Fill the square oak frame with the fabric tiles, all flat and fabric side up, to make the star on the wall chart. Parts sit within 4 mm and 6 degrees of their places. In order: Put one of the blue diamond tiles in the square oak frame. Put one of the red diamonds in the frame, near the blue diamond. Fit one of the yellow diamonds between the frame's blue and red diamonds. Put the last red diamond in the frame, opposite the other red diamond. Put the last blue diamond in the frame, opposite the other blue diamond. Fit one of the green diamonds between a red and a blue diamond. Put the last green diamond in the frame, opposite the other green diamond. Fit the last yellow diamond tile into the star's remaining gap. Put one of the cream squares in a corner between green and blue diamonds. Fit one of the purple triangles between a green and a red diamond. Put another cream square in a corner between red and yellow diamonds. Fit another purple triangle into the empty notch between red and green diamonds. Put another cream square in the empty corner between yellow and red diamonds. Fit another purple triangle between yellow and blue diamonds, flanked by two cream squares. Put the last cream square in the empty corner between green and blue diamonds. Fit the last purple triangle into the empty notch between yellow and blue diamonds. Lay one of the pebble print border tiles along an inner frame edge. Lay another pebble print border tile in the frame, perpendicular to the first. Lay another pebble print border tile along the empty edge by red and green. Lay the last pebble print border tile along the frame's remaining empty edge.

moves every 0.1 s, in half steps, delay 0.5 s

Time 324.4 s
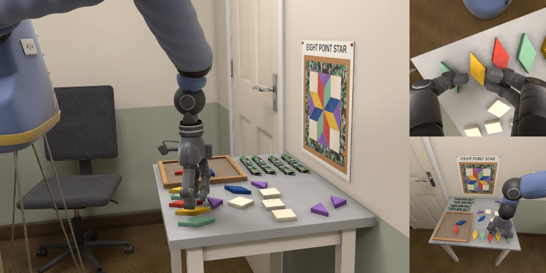C512 R489602519500600500522500598032t500472658i515526660m485527661e476467424

hold
hold
hold
hold
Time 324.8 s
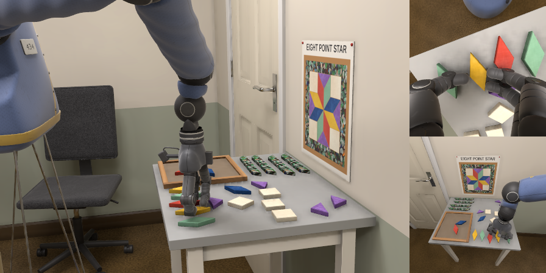C512 R489605518500600500522500598032t500472658i515526660m485527661e476468425

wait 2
Rt500505500i500495500m500494499
hold
Ri500495500
R497498499t500499500i500499500m500499500
Rt500502498i500498499m500498499
R498498501t500504497i500497498m500497498
R499496503
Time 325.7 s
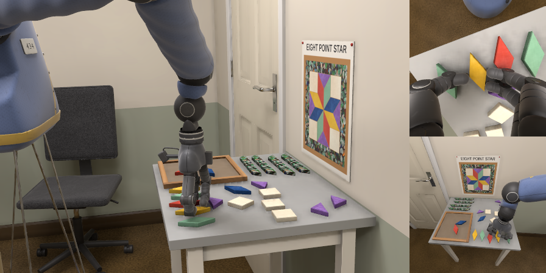C512 R489605519500600500522500598028t500474658i515524660m485524660e476468425

R499492503t500506498i500495498m500496498
R499478503
R498462501
R498454508500496500500
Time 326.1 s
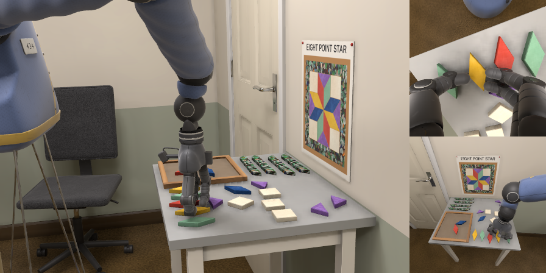C512 R489605518500600500522500598027t500474659i515523660m485523660e476468425

R498452524500490500500
R499462554498476501500e528474544
R499478589498460501500e552480581
R500488614500448500500e562486601
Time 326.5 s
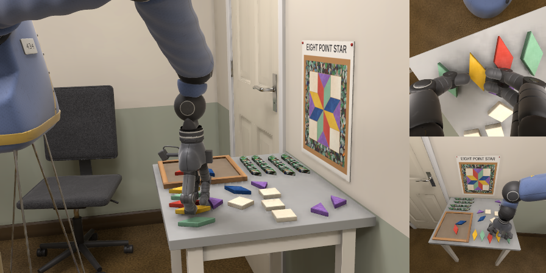C512 R489602518500600500522500598027t500474659i515523660m485523660e475465424

R497492620500444500500e560494606
R495494621500444500500e556496611
R496496623500444500500e551498618
R499498624502442499500e543498616
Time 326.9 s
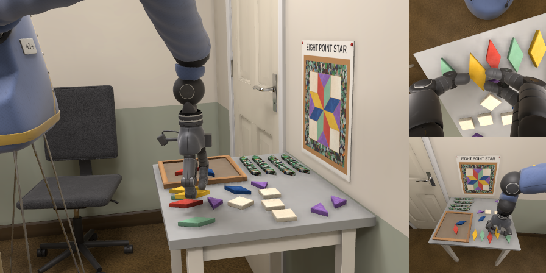C512 R489593526500600500509500600027t500474659i515523660m485523660e481460434

R498500627502442499500e537500622
R498504622502444499500e530504614
R497510618502448499500e524510611
R498514594502458499500e516514590
